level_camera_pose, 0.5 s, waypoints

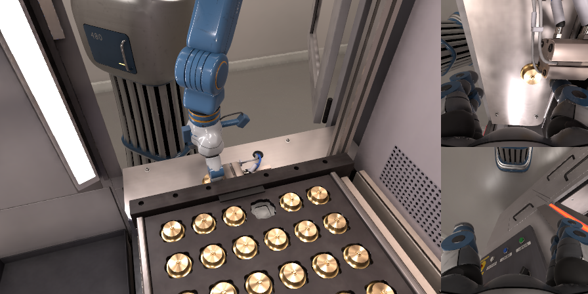R -452 192 652, 0 100 0, 87 0 -49, 115, tips 0 -72 116, 15 70 117, -15 70 117. L -39 479 476, -2 100 4, 33 5 -94, 101, tips 0 63 116, 15 -61 118, -15 -61 118. Camera 596, -1 68 73, 100 2 0
R387548413500600500587500451115t500500500i500500500m500500500 L490620369498600504533505406101t500500500i500500500m500500500

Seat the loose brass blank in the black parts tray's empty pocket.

L490625369498600504533505406102
